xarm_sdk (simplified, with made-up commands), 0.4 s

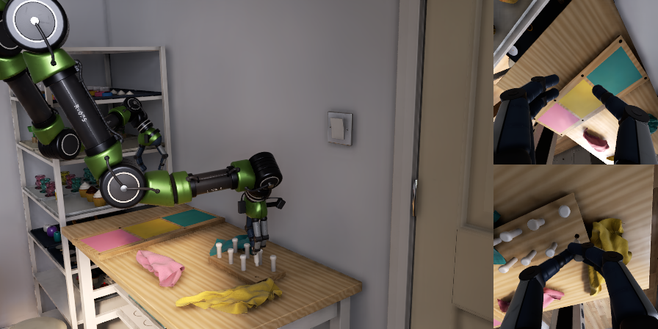R 559 -317 883, 0 -1 -100, -26 -97 1, 0, tips 0 -11 144, 12 -3 141, -12 16 147. L 602 381 984, 0 0 -100, 70 -71 0, 50, tips 0 34 145, 12 -33 146, -12 -33 146. Base. Camera -204 -1303 1383, 59 78 -21, 80 -60 -3
right.set_servo_cartesian([559.1, -316.8, 883.2, 179.6, -0.1, -15.1])
right.set_gripper_position(0)
right.move_thumb(0.0, -10.5, 143.9)
right.move_index(11.5, -2.7, 141.2)
right.move_middle(-11.5, 15.9, 146.9)
left.set_servo_cartesian([602.4, 381.0, 983.6, 180.0, 0.0, 44.8])
left.set_gripper_position(335)
left.move_thumb(0.0, 34.0, 145.4)
left.move_index(11.5, -32.8, 146.4)
left.move_middle(-11.5, -32.8, 146.3)
base.move(0.0, 0.0, 0.0)

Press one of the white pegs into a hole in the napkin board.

right.set_servo_cartesian([543.9, -267.4, 929.1, 180.2, 0.3, -13.8])
right.move_thumb(0.0, 7.3, 135.7)
right.move_index(11.5, -8.7, 137.7)
right.move_middle(-11.5, -12.4, 132.1)
left.set_gripper_position(338)
left.move_thumb(0.0, 34.1, 145.0)
left.move_index(11.5, -33.1, 146.4)
left.move_middle(-11.5, -33.2, 146.4)
